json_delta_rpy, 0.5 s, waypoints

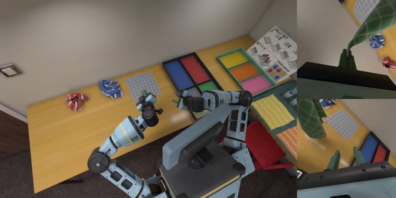R 529 -115 1066, 69 10 -72, 62 -59 51, 42. L 598 83 1155, 90 -22 -37, -8 77 -63, 2. Base. Camera 181 274 1943, 41 -22 -89, -41 -91 4

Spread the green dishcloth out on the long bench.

{"right": {"position": {"x": -17.3, "y": 25.0, "z": -38.7}, "rotation": {"roll": 18.6, "pitch": -3.7, "yaw": -8.4}}, "left": {"position": {"x": 0.3, "y": -9.8, "z": 16.6}, "rotation": {"roll": 16.8, "pitch": -3.5, "yaw": -5.4}, "grip": 0.00}, "base": {"forward": 0.1, "left": 0.0, "turn_left": 0.0}}
